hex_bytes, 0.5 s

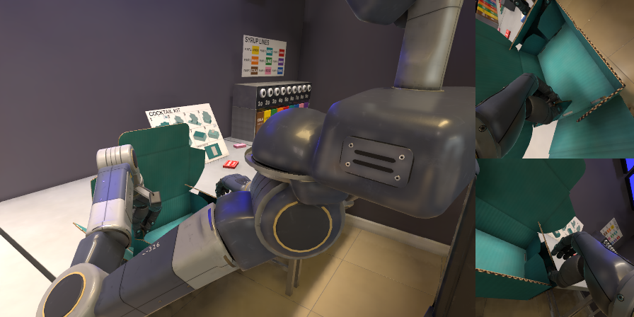R -23 399 804, -29 83 49, -46 -56 69, 26, tips 16 33 121, 21 74 125, 4 75 124, -13 80 122, -28 83 110. L -235 430 674, -31 95 -1, -51 -17 -84, 0, tips 16 -39 124, 21 -52 126, 4 -50 125, -11 -46 121, -28 -49 110. Base. Camera 1368, 1 31 95, 100 -4 0

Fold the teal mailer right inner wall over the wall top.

81F81A8167CF7BA7DD36080E68E8038068A38027FF88B8098008798078068638027F87FF802800800800FFF800800800800800800800800800800800800800800800800800800
